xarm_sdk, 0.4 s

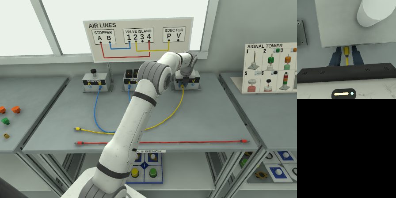R 802 35 59, 27 16 -95, 50 -86 0, 26. Base. Camera -14 -224 648, 65 41 -64, 51 -86 -4
arm.set_servo_cartesian([802.1, 34.8, 58.6, -180.0, -18.0, 30.2])
arm.set_gripper_position(204)
base.move(0.0, 0.0, 0.0)

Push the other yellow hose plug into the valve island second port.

arm.set_servo_cartesian([766.4, 42.7, 94.5, -180.1, -17.6, 35.8])
arm.set_gripper_position(235)
